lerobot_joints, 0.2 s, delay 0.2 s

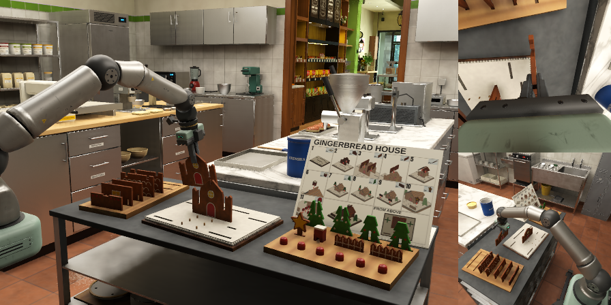R joints 17 53 14 60 -15 56 -91, 748 -131 172, 21 -6 -98, 98 -1 21, 8. Torso joints 580. Base. Camera -559 -1045 525, 84 50 -20, 51 -86 1
{"j1.pos": 16.7, "j2.pos": 53.2, "j3.pos": 13.8, "j4.pos": 59.7, "j5.pos": -15.3, "j6.pos": 56.2, "j7.pos": -91.1, "grip.pos": 7, "t1.pos": 580.3, "forward.pos": 0.0, "left.pos": 0.0, "turn_left.pos": 0.0}

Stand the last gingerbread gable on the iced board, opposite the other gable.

{"j1.pos": 23.7, "j2.pos": 52.2, "j3.pos": 12.5, "j4.pos": 59.9, "j5.pos": -15.5, "j6.pos": 58.5, "j7.pos": -95.8, "grip.pos": 7, "t1.pos": 580.4, "forward.pos": 0.0, "left.pos": -0.1, "turn_left.pos": 0.0}
